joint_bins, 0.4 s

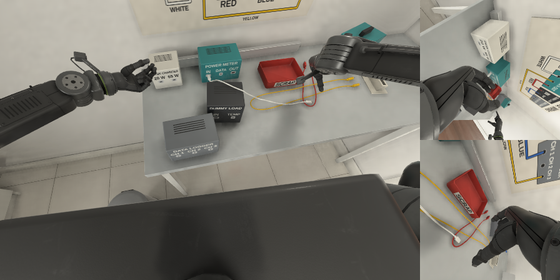R joints 111 73 -127 116 39 -71 53, 501 -421 145, -4 -50 -87, 100 -9 0, 58, tips 13 -9 104, 13 87 104, 5 37 63, -8 34 55, -18 33 50. L joints 65 63 -82 106 139 -16 95, 555 126 206, 33 -89 30, -38 17 91, 24, tips 13 -21 105, 20 -58 105, 6 -58 105, -8 -34 56, -18 -33 51. Torso joints 730. Base. Head -7 64. Camera 114 -8 558, 43 -5 -90, -12 -99 0

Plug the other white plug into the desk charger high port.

88 115 132 111 102 145 154 110 128 137 127 128 116 128 128 128 128 128 128 128 128 128 128 127 128 129 128 128 128 127 78 128 128 128 128 128 128 128 128 128 128 128 128 128 128 128 129 128 128 128 128 128
